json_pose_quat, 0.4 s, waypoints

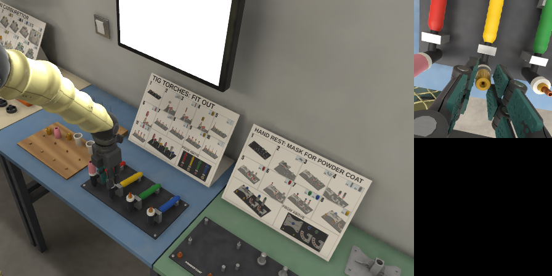R 564 -338 114, 2 0 -100, -8 -100 -1, 23. Base. Camera 21 -1010 1026, 66 39 -64, 57 -81 10
{"arm": {"position": [0.564, -0.338, 0.114], "rotation": [0.002, -0.999, 0.040, -0.008], "gripper": 0.023}, "base": [0.000, 0.000, 0.000]}

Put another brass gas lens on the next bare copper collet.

{"arm": {"position": [0.565, -0.336, 0.152]}}
